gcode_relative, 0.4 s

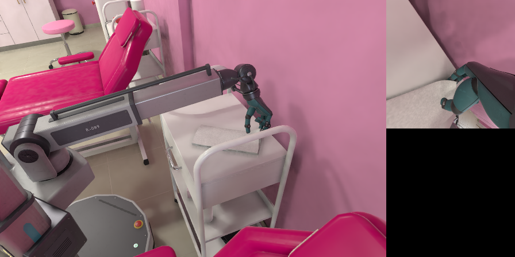R 485 -648 790, -59 2 -80, 53 -74 -41, 40, tips 15 21 123, 23 76 123, 6 76 123, -8 30 72, -18 31 64. Camera -300 -795 1453, 68 36 -63, 42 -90 -7

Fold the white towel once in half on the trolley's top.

G91 G1 X14.0 Y6.4 Z3.1 A0.0 B0.0 C0.0 S61.5
M100 (thumb) 0.4 1.5 -0.7
M100 (index) 0.5 2.9 0.2
M100 (middle) 0.6 1.2 0.2
M100 (ring) -0.2 0.8 1.6
M100 (little) 0.8 0.7 1.3
